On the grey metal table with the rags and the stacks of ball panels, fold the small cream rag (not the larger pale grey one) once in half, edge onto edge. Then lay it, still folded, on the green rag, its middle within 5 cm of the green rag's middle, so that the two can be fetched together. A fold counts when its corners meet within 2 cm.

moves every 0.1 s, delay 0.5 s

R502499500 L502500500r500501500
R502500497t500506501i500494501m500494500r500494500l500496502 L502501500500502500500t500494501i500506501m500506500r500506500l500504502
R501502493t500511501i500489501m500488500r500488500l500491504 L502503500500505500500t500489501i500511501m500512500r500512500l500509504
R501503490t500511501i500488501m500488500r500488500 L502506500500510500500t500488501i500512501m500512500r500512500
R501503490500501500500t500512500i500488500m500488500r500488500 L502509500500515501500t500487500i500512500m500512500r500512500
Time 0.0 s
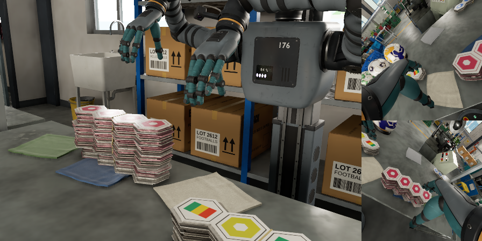C516 R476521494500600500436500423096t515488623i521606624m504606625r487607622l472604602e502503571 L514534427500600500564500577096t515512623i521394624m504394625r487393622l472396602e580486399

R501504488t500512500i500489500m500488500r500488500l501495503 L502511501500517501500t500488500i500511500m500512500r500512500l501505503
R501505484500501501500t500512500i500489500m500488500r500488500l501491503 L502511501500518500500t500488500i500511500m500512500r500512500l501509503
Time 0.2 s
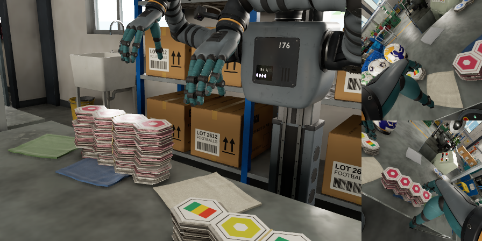C516 R476521494500600500436500423096t515488623i521606624m504606625r487607622l472604602e502503571 L515534427500600500564500577096t515512623i521394624m504394625r487393622l472396602e580486399

R500506482t500513500i500489500m500488500r500488500l501486503 L502511501500518500500t500487500i500511500m500512500r500512500l501514503
R500506482500501500500t500511500i500489500m500488500r500488500l500484501 L502512500500518500500t500489500i500511500m500512500r500512500l500516501
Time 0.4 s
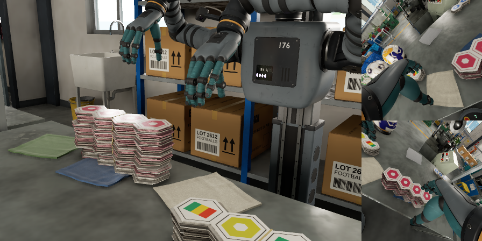C516 R476521492500600500436500423086t515496624i521597626m504598625r488598622l472598605e500503570 L515535427500600500568500573086t515504624i521403626m504402625r487402622l472402605e580487399

R500506481t500510500i500488500m500488500r500488500l500488500 L502512500500519500500t500490500i500512500m500512500r500512500l500512500
R501506481499501500500t500508500i500494500m500495500r500495500l500491500 L503511501500519500500t500491500i500511500m500511500r500510500l500510500
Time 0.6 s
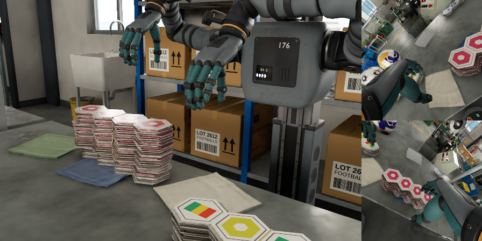C516 R476522490501600500436500424077t515501624i521592626m504593625r488593622l472596606e498503569 L515537427500600500575500567076t515499624i521408626m504407625r488407622l472404606e583489397

R501506481t500502500i500495500m500496500r500496500 L503511501500518501500t500492500i500506500m500505500r500505500l500505500
R500507482500501501500t500503500i500498500l500497500 L502512501500518501500t500497500i500503500m500503500r500503500l500505500e511511495
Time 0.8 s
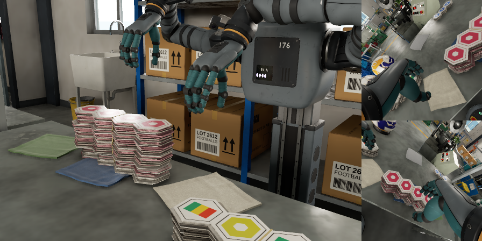C516 R476524486500600500435500424058t515510624i521583626m504583625r488583622l473589609e494504566 L515540427500600500585500553058t515489624i521417626m504417625r488417622l473411609e585492394

R500507481t500503499i500496499 L502512501500518500500t500501500i500502500
R501506481500501500500t501513497i500493498m500496499 L502511501500518500500t500495498i500505499m500503499
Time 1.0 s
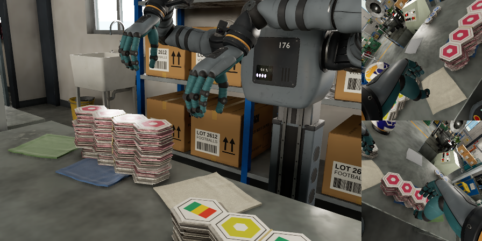C516 R475525482500600500434500425043t515517624i521576626m504576625r488576622l473579609e489506561 L515543427500600500592500540043t515482624i521424626m504425625r488424622l473421609e588495392

R501506481500501500500t500503500i500499500m500499500 L501511502500518500500t500498500i500501500m500501500
R501506481500501501500t500498501i500503501e491506476 L501512502500518500500i500499500
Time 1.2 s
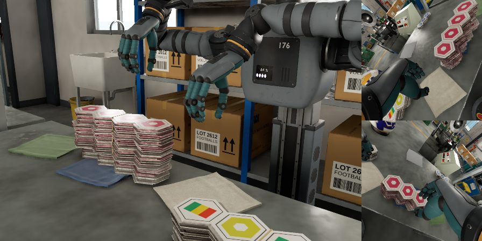C516 R475526477500600500434500425034t515522624i521571626m504571625r488571622l473574609e483510556 L515546427500600500596500526031t515477625i521431626m504431625r488431622l473427609e591498391

R501506482e493504480 L501513502500519500500
R500506482500501500500m500501500e495501481 L501515503500519500500
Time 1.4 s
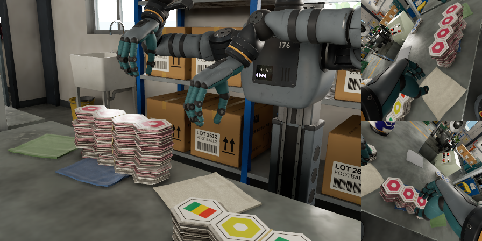C516 R475528473500600500433500425032t515522624i521569626m504570625r488570622l473572609e478514549 L515548428500600500599500512027t515474625i521433626m504432625r488432622l473429609e593501390

R500506481e495501482 L500517504500518501500
R501506481500501500500e495502482 L499518505500518501500
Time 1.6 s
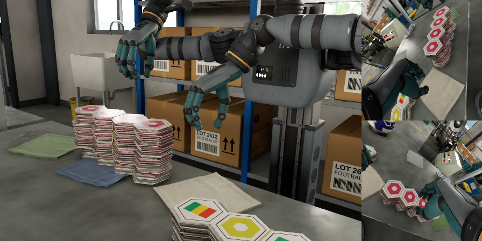C516 R474530469500600500433500426022t516529623i521565624m504568625r488570622l473572609e474518542 L515551428500600500600500498024t515473624i521435625m504434625r488433622l473430609e595503389

R501506482e496504481 L499519506500519500500
R500506482499501501500e497505483 L499518506500519500500
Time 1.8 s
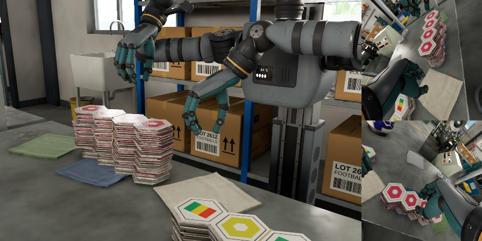C516 R474531464500600500432500426027t515526624i521568625m504569625r488570622l473572609e472519536 L515554428500600500599500484024t515473624i521434625m504434625r488433622l473430609e596506388

R500506483 L499519507500518500500
R501505483500501500500 L498519507500518500500
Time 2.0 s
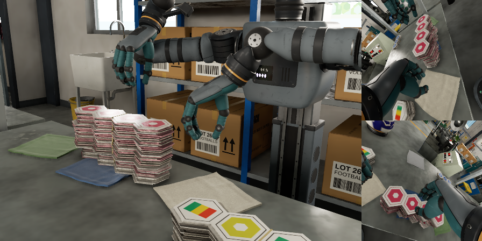C516 R474533460500600500432500427029t515525624i521569626m504569625r488570622l473572609e471520532 L515557429500600500595500470025t515473624i521433625m504434625r488433622l473430609e596508388

R501504485 L498517506500518501500
R501503489 L498517506500517501500
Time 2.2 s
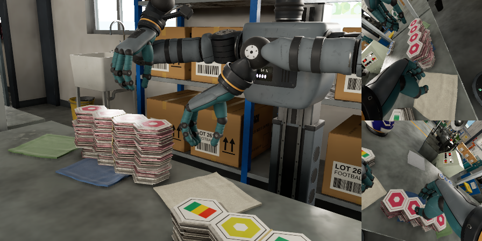C516 R474534456500600501431501427030t515525624i521569626m504569625r488570622l473572609e470520528 L514562430500600500590500457025t515473624i521433626m504434625r488433622l473430609e595512388

R501503492 L499514505500514500500
R501502493 L500509504500510500500
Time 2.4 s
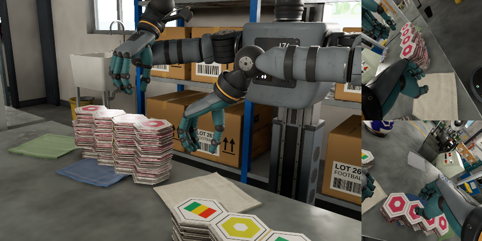C516 R473536452500600500431500428030t515525624i521569626m504569625r488570622l473572609e469521525 L514566431500600500583500445025t515473624i521433626m504434625r488433622l473430609e593515388

R502501495500501500500 L501504502500505500500
R502500498 L501501501
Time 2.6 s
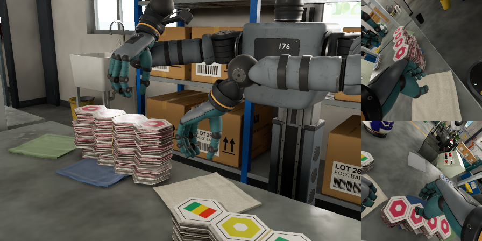C516 R473537448500600500430500428030t515525624i521569626m504569625r488570622l473572609e469522521 L513570433500600500575500434025t515473624i521433626m504434625r488433622l473430609e591518389

hold
hold
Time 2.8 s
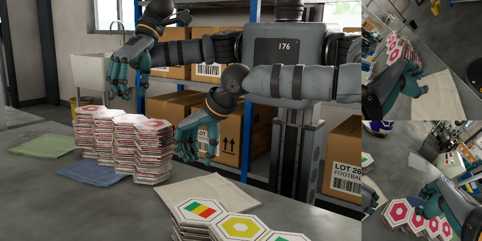C516 R473537446500600500430501428030t515525624i521569626m504569625r488570622l473572609e469522518 L513573434500600500568500427025t515473624i521433626m504434625r488433622l473430609e588522390

L501500500
hold
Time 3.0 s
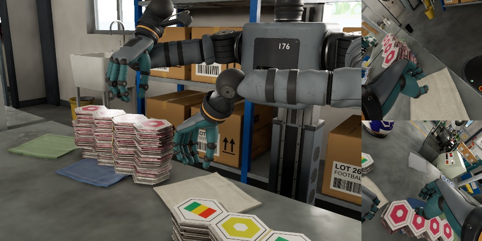C516 R473538444500600500430500429030t515525624i521569626m504569625r488570622l473572609e469523517 L512576435500600500561500421025t515473624i521433626m504434625r488433622l473430609e586524391

hold
R503499501
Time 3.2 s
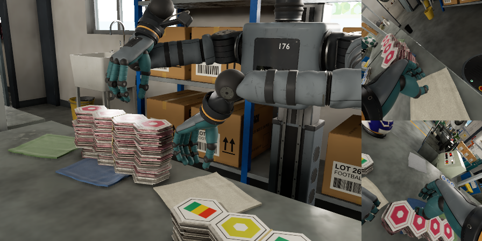C516 R473538444500600500429500429030t515525624i521569626m504569625r488570622l473572609e469523516 L512576435500600500561500421025t515473624i521433626m504434625r488433622l473430609e586524391

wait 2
L501501501
L499509505500501500500e495500502
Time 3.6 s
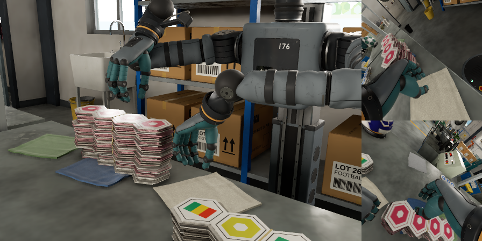C516 R473538444500600500429500429030t515525624i521569626m504569625r488570622l473572609e469523516 L512576435500600500561500421025t515473624i521433626m504434625r488433622l473430609e586524391

L497517509500502500500e492505504
R501500500 L497518510e491509505
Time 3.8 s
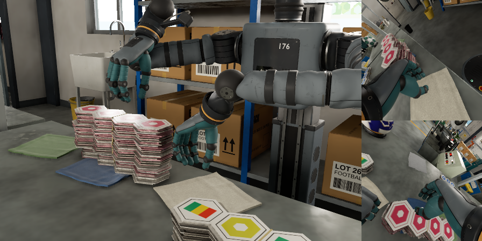C516 R473538444500600500429500429030t515525624i521569626m504569625r488570622l473572609e469523516 L512576435500600500561500421025t515473624i521433626m504434625r488433622l473430609e586524391

L498517508500501501500e493512505
L499514505
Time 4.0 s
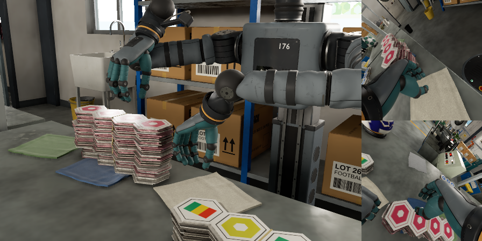C516 R473538444500600500429500429030t515525624i521569626m504569625r488570622l473572609e469523516 L512576435500600500561500421025t515473624i521433626m504434625r488433622l473430609e586524391

L500511503
L501510502
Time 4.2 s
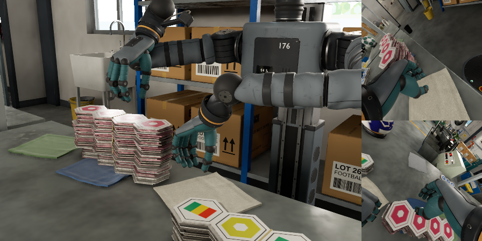C516 R473538444500600500429500429030t515525624i521569626m504569625r488570622l473572609e469523516 L512578436500600500560500420025t515473624i521433626m504434625r488433622l473430609e585524391

L501510500499500500500
L501506500
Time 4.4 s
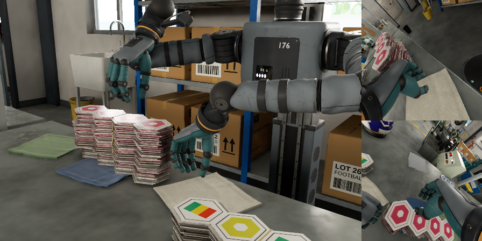C516 R473538444500600500429501429030t515525624i521569626m504569625r488570622l473572609e469522516 L510583438500600500559500419025t515473624i521433626m504434625r488433622l473430609e583526392

L502503500m500499500
hold
